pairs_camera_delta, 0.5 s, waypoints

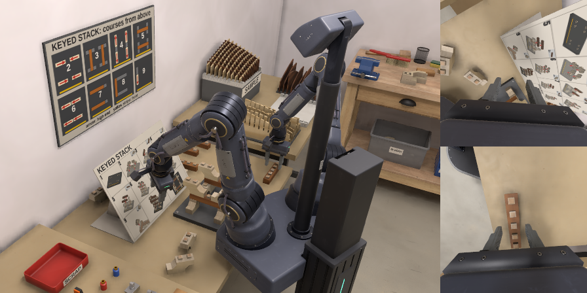R 234 79 1925, -6 86 52, -89 -27 35, 50. L -210 151 1472, -17 63 76, -47 -73 50, 54. Base. Camera 1105, 6 -85 -52

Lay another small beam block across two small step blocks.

R: position x=+0 y=+0 z=+0 | L: position x=-61 y=+35 z=-34 rotation rx=+14.1 ry=-16.4 rz=-27.6 | base forward=+0 left=+0 turn_left=+0.0
